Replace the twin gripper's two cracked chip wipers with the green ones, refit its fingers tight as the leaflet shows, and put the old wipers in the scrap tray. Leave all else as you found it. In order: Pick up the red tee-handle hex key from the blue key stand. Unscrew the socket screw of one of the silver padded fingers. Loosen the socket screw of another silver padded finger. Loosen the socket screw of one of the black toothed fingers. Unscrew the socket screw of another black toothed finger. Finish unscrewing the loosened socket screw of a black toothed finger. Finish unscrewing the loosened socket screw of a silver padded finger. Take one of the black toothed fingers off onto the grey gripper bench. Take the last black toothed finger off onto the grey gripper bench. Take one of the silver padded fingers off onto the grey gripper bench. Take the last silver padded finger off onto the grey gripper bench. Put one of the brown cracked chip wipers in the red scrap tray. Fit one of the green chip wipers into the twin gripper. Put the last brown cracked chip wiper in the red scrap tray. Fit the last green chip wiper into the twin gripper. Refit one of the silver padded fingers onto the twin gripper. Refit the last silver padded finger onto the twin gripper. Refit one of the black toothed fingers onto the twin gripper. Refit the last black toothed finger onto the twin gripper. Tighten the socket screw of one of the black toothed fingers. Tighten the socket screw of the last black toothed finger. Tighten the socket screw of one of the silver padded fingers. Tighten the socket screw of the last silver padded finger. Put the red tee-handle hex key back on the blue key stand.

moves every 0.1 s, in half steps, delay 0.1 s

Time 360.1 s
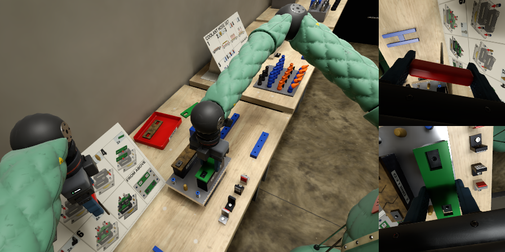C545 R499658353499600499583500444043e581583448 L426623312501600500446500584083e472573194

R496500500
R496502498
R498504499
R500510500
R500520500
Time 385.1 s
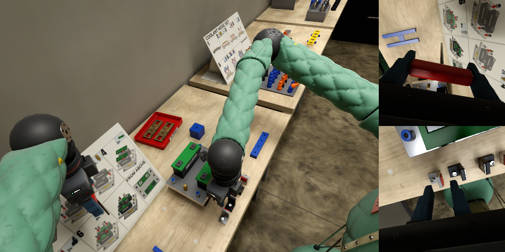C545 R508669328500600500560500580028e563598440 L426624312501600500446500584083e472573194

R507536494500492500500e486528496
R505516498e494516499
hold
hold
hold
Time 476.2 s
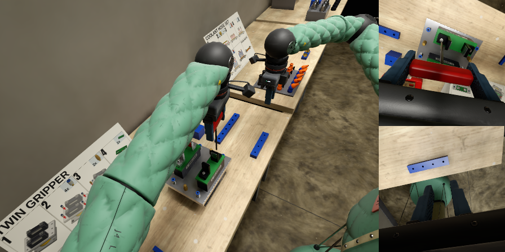C545 R559640411501600498556501583028e664609475 L505623363500600500467500406083e458585247

L504496497502386501500e517458492
L502498496502386501500
L499496497503386499500e520460494
L499498497501384498500
L499496497500386500500e523456498
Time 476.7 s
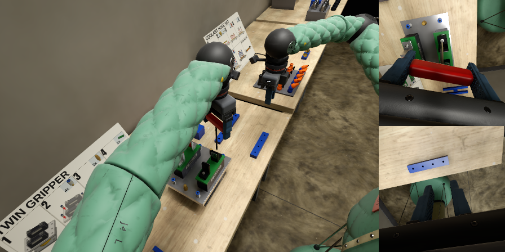C545 R559640411501600498556501583028e664609475 L505623364499600501565501424083e463573244

L501498498500386500500
L502496496502386501500e527454499
L502496496502386501500
L501494498500388500500e532452502
L501496498500386500500
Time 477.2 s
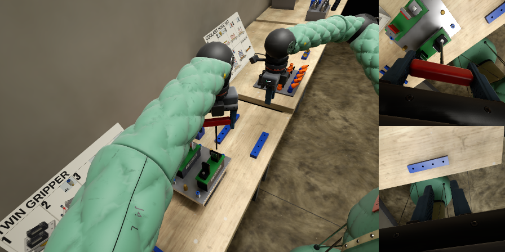C545 R559640411501600498556501583028e664608475 L505623363499600500598501517083e470560242

L501496498500388500500e538450504
L500496496502386501500
L500496496502386501500e541448506
L500498496500384500500
L500496496500384500500e551442513
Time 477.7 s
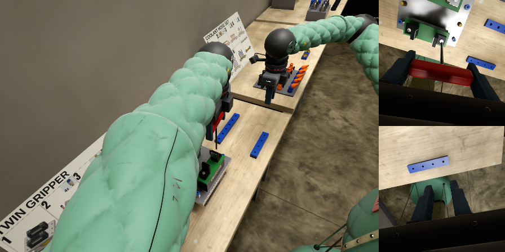C545 R559640411501600498556501583028e664609475 L504622363500600500535501594083e481545240

L501496494500388500500
L502496496500386500500e562442518
L502496496500394500500
L501496498502432501500
L501496498502474501500
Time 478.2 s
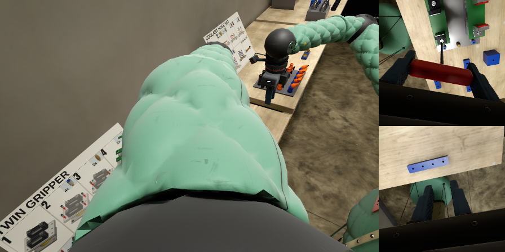C545 R559640411501600498556501583028e663609475 L505622363500600499442501581083e497529242

hold
hold
L502508496500492500500e480516515
L504520495500482500500e469524514
L504522495500476500500e476518518
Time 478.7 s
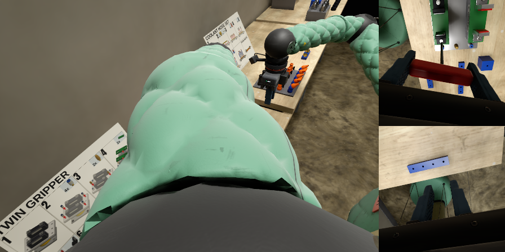C545 R559640411501600498556501583028e663609475 L505624363500600500434500576083e499528242

L502514496500476500500e494506517
L501508498e499502517
L502504496500496500500
L500504496
L500504496
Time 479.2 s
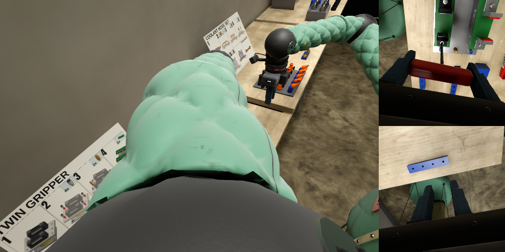C545 R559640411501600498556501583028e663609475 L505627363500600500425500566083e497530244

L500504496
L500500496500500500500
L500498496
hold
L500498496499506502500
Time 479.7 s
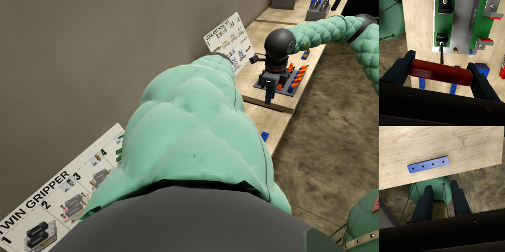C545 R559640411501600498556501583028e663609475 L505628363501600501425500566083e496530243

L500498496497544501500
L499498497497588501500
L499498497498610499500e429566504
L499498497500612500500
L502498496500614500500
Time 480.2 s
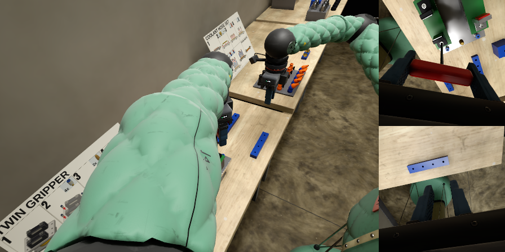C545 R559640411501600498556501583028e663608475 L505628363500600500477501597083e488538242

L502500496500614500500e446564508
L504500497500616500500
L504498497500612500500
L502500496498612499500e456562515
L500500496498614499500
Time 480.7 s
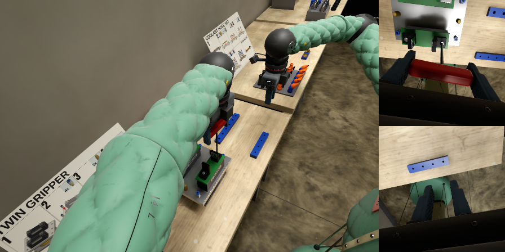C545 R559640411501600498556501583028e664609475 L505628363499600500572501570083e475553241

L501500494498614499500e461560513
L501500494500614500500
L503500495497612501500e467554518
L500500496497612501500
L500500496497612501500e475550521
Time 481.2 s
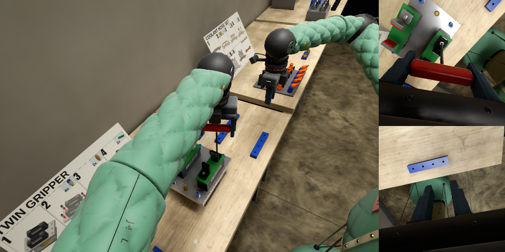C545 R559640411501600498556501583028e664608475 L505628363499600501597502474083e465568242

L499500497497614501500
L500498496497614501500e477550520
L500498496499612502500
L500500496499612502500e480548519
L502500496499612502500
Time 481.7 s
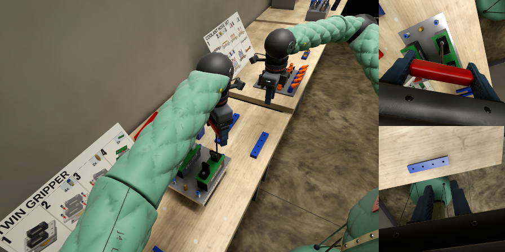C545 R559640411501600498556501583028e663609475 L505628363499600502528502404083e459580245

L502500496499616502500e484546521
L502500496497612501500
L502500496497610501500e485544522
L502500496497612501500
L500500496497614501500e488544521
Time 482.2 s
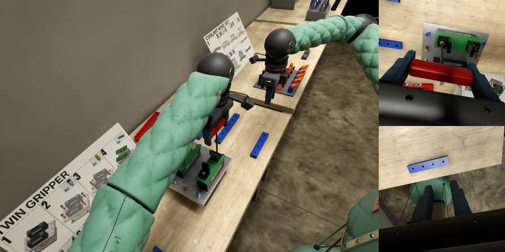C545 R559640411501600498556501583028e664608475 L505628363500600502432501427083e455591248

L500500496497604501500
L500496496498560499500
L500490496497510501500
L502472496499476502500e506478505
L502458496499460502500e511464505
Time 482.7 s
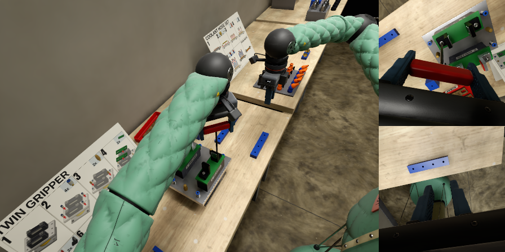C545 R559640411501600498556501583028e664609475 L505628363501600501404501471083e453598250

L502468496500430500500e512462499
L502488496501402498500e511466494
L499496497501388498500e512464493
L501496498500388500500
L501494498500384500500e515460496
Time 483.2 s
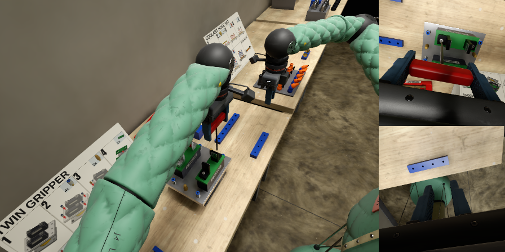C545 R559640411501600498556501583028e664609475 L505623363500600501451501413083e457587248

L501494498502386501500
L501494498503386499500e517460492
L501496498503386499500
L502496496500384500500e520458496
L502496496500386500500
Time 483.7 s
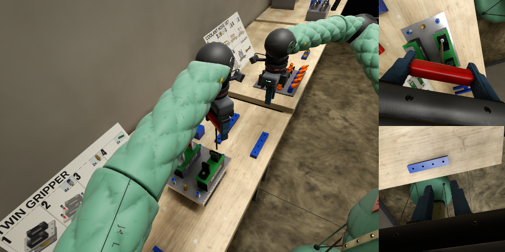C545 R559640411501600498556501583028e664608475 L505623363499600501550501413083e461575244

L501496498500384500500e523456498
L500498496503388499500
L500496496502386501500e528454498
L502496496500386500500
L502496496500388500500e531450504
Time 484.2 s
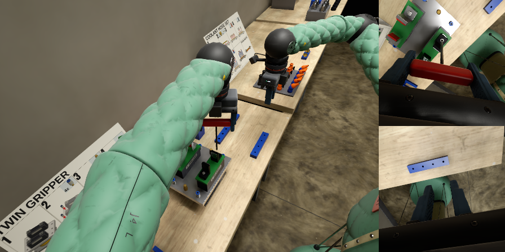C545 R559640411501600498556501583028e664609475 L505623363499600500600501500083e468563242

L502498496500388500500
L500496496502386501500e538448504
L499498497502386501500
L499496497500386500500e543448507
L501498498501386498500
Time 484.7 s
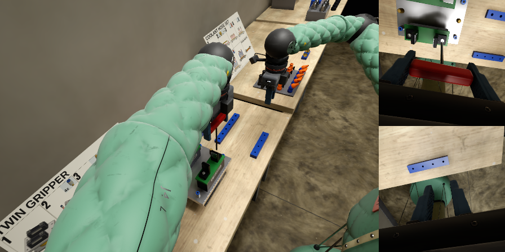C545 R559640411501600498556501583028e664608475 L505623363499600500551501586083e478548240

L502496496500388500500e551446513
L502498496500386500500
L503496499500386500500
L501496498502396501500e558448523
L499496497502432501500
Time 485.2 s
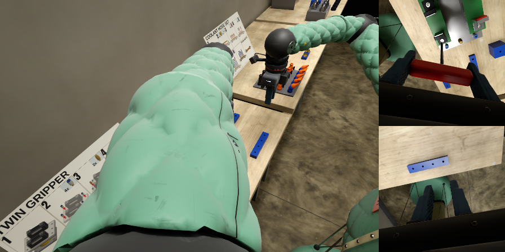C545 R559640411501600498556501583028e663609475 L505623363501600500453501588083e493533241

L500496496500472500500
hold
hold
L499510497500492500500
L499520497500480500500
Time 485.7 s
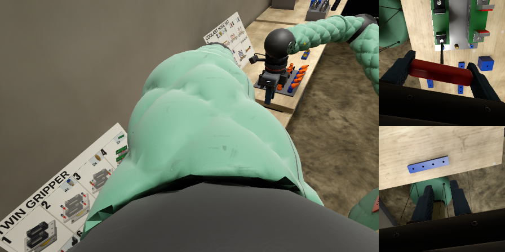C545 R559640411502600498556501583028e663609475 L505623363501600500435501576083e499528242

L501520498500476500500
L501512498502478501500
L502508496502486501500
L502504496
L500504496
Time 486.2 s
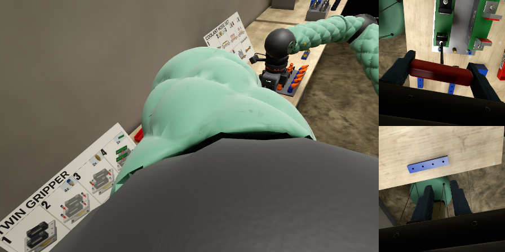C545 R559640411501600498556501583028e663609475 L505628363500600500423500564083e501526244

L500506496
hold
hold
hold
L499500497499546502500
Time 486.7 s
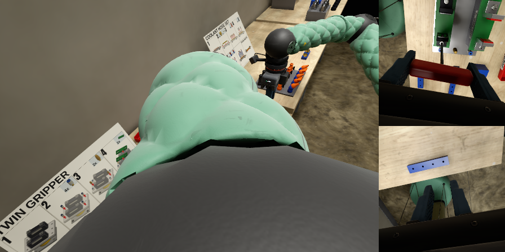C545 R559640411501600498556501583028e663609475 L505629363501600501423501564083e500527244

L499500497499590502500
L497500496499612502500e428564499
L497498496500612500500
L499498497502612501500
L501498498501614503500e441564508
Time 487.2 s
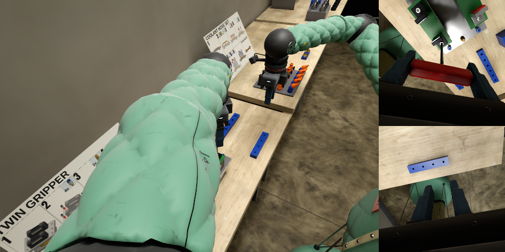C545 R559640411501600498556501583028e663608475 L504629363501600499495501600083e488538242

L502500496501614503500
L502500496499616502500e449562509
L500500496500614500500
L500500496498610499500e456560513
L501500494498614499500
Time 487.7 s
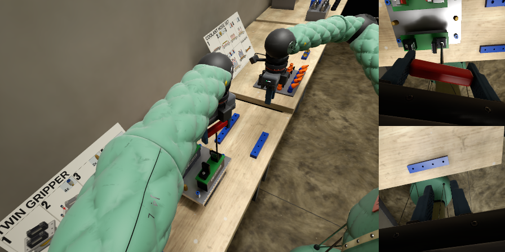C545 R559640411501600498556501583028e663609475 L504629363499600500583500556083e474554241

L501500494499612502500e465556514
L501500494499612502500
L500498496497612501500e469552519
L500498496496616503500
L500498496496612503500e473550520
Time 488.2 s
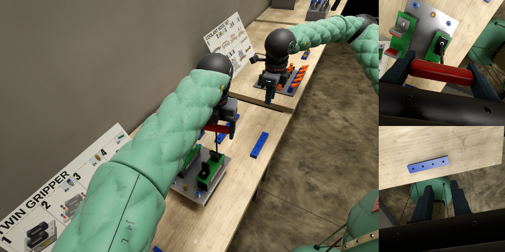C545 R559640411501600498556501583028e663609475 L505629363500600501591501458083e466568242

L500498496499612502500e476548518
L500498496499614502500
L499498497499614502500e477550520
L501500498499612502500
L501500498499612502500e482546520
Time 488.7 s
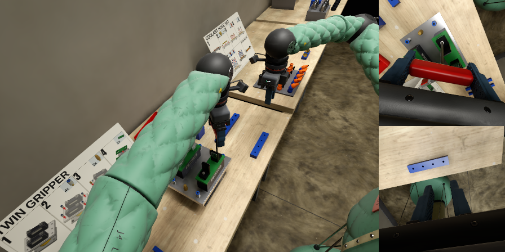C545 R559640411501600498556501583028e664608475 L505628363500600501511501401083e460579245

L502500496499610502500
L500500496499614502500e484546519
L500500496499612502500
L500500496499614502500e486544520
L502498496499604502500
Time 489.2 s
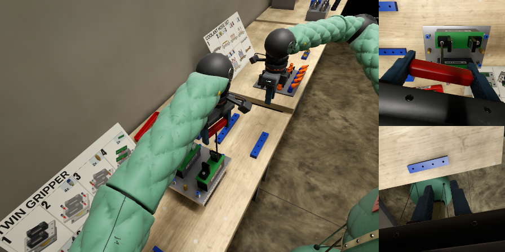C545 R559640411501600498556501583028e664609475 L505629363500600502421502439083e455591247

L502496496497558501500
L502488496497510501500
L502472496499478502500
L503458495499458502500e511466501
L503468495500430500500e512462497
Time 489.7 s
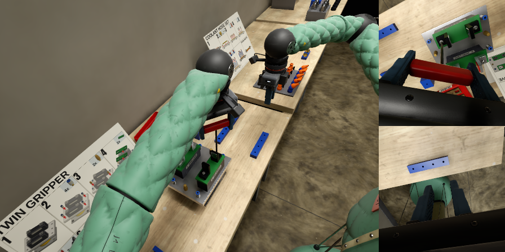C545 R559640411501600498556501583028e664608475 L505625363500600501408500461083e454594249

L499484497500402500500e513462495
L498496499501388498500e514462493
L501498498501388498500
L501496498503386499500e514464493
L502496496502384501500
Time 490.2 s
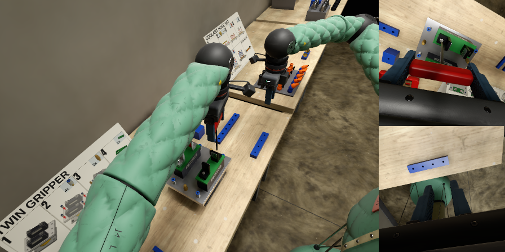C545 R559640411501600498556501583028e664609475 L505623363500600501474501403083e458582246

L502496496500388500500e518460495
L501498498500388500500
L499496497500384500500e522456495
L499496497502388501500
L502494496502386501500e525456498
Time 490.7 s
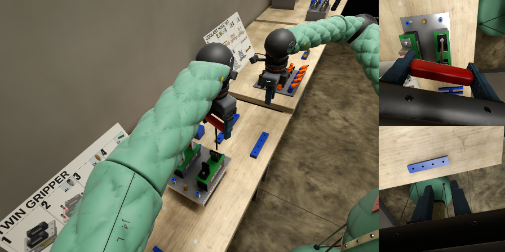C545 R559640411501600498556501583028e664609475 L505623363499600500570501429083e464570244

L502496496502386501500e527454499
L502496496501388498500
L499498497501388498500e530454501
L499498497500386500500
L502496496502388501500
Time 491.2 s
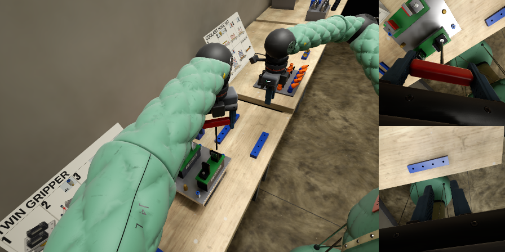C545 R559640411501600498556501583028e664609475 L504623363500600500597500524083e472557241

L502496496502384501500e541448506
L502496496500386500500
L502496496500388500500e547444513
L502498496500388500500
L499496497500386500500e556444517
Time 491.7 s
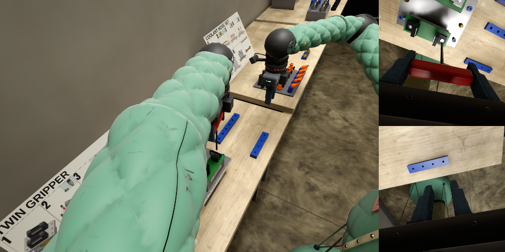C545 R559640411501600498556501583028e664609475 L505623363500600499529501596083e484542240

L501496498500386500500
L501494498500386500500
L502496496500396500500e561448524
L500496496502432501500
L500496496502474501500
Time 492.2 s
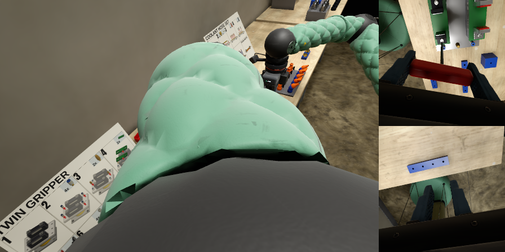C545 R559640411501600498556501583028e663609475 L505623363501600500436501577083e501527243

hold
hold
L501508498500490500500e479516517
L503518499500480500500e469524519
L502520496500476500500e478518518
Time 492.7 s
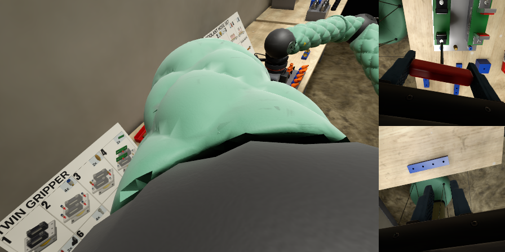C545 R559640411501600498556501583028e663608475 L505624363500600500429500570083e502525243

L502516496500478500500
L502510496500486500500
L501506498
L499506497
L499506497
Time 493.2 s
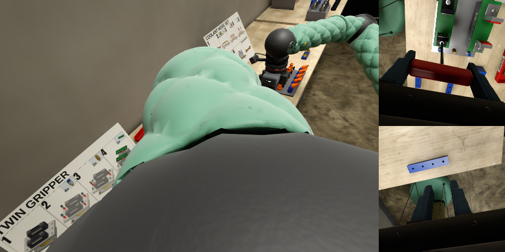C545 R559640411501600498556501583028e663609475 L505628363501600500420500561083e501526245

hold
hold
hold
L500498496499546502500
L500498496499592502500
L498498495500610500500
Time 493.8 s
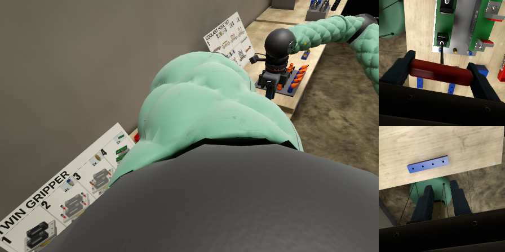C545 R559640411501600498556501583028e663608475 L505629363501600500429501570083e498529244

L498498495500612500500e430566498
L500500496500616500500
L502500496499616502500e444562507
L502500496499612502500
L502500496500612500500
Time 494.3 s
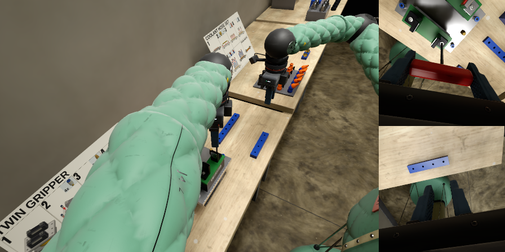C545 R559640411501600498556501583028e663609475 L504629363500600500523500597083e481545241

L500500496498614499500e450564512
L502500496498614499500
L502500496500616500500e461558517
L502500496500616500500
L502500496499614502500e466556517
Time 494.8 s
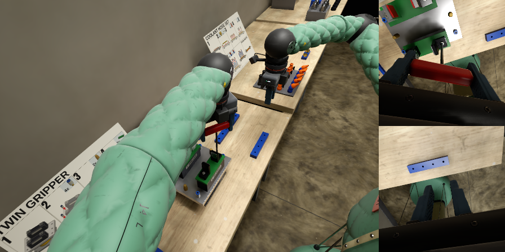C545 R559640411501600498556501583028e663608475 L504629363499600500595501531083e470560242

L502500496497612501500
L500500496497614501500e470554517
L499500497498614499500
L499500497500614500500e474552517
L499500497499614502500
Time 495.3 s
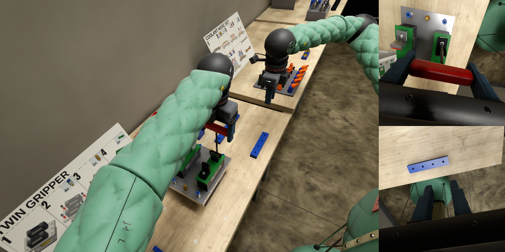C545 R559640411501600498556501583028e664609475 L505629363499600501575501434083e463573244

L500500496501614503500e479550517
L499500497499612502500
L500500496499614502500e481548517
L500500496499614502500
L500500496500614500500e485544517
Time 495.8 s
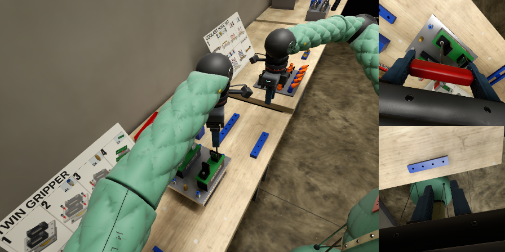C545 R559640411501600498556501583028e664609475 L505629363500600501481501402083e457585246

L500500496499612502500
L502500496499612502500
L501500498499606502500e489540524
L501498498499562502500
L501492498499510502500
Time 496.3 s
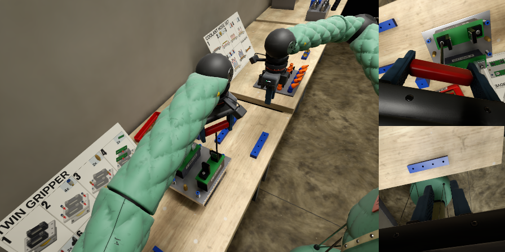C545 R559640411501600498556501583028e664609475 L505629363501600501407501463083e454595249

L499474497499478502500
L500458496499460502500
L500468496500430500500e511464496
L502484496500402500500e512462493
L500496496500388500500e512464493
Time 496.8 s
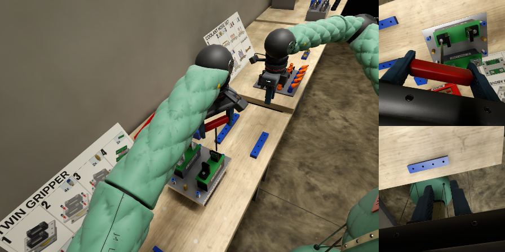C545 R559640411501600498556501583028e664608475 L505624363500600501417501444083e456590249

L502498496500388500500
L501496498502384501500e516462494
L501496498502386501500
L501496498502388501500e518460495
L502496496501386498500
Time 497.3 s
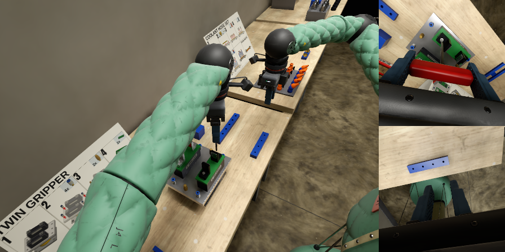C545 R559640411501600498556501583028e664609475 L505623363499600501505501400083e460579245

L502496496501386498500e521456497
L502496496500386500500
L502496496502388501500e525454498
L502498496502388501500
L500496496500386500500e527456499
